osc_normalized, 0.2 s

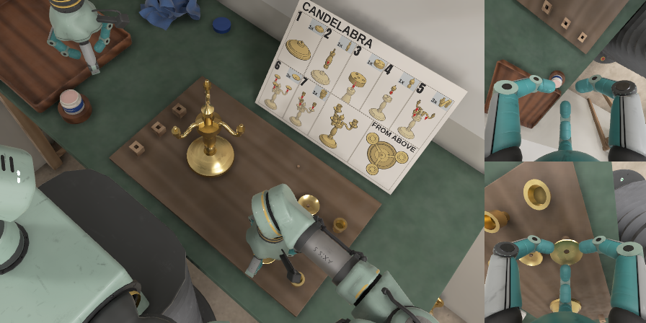R 347 -197 57, 0 0 -100, -60 80 0, 43, tips 0 -27 133, 26 16 133, -26 16 133. L 370 305 271, 0 0 -100, -43 -90 0, 35, tips 0 25 132, 22 -12 132, -22 -12 132. Base. Camera 73 -321 1011, 38 28 -88, 64 -77 3

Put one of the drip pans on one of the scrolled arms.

[0.006, 0.011, 0.116, -0.001, 0.001, -0.021, 0.61, 0.000, 0.000, 0.000, 0.000, 0.000, 0.000, 0.000, 0.000, 0.000, 0.000, 0.000, 0.000, 0.000, 0.000, 0.000, 0.52, 0.000, 0.000, 0.000, 0.000, 0.000, 0.000, 0.000, 0.000, 0.000, 0.000, 0.000, 0.000]
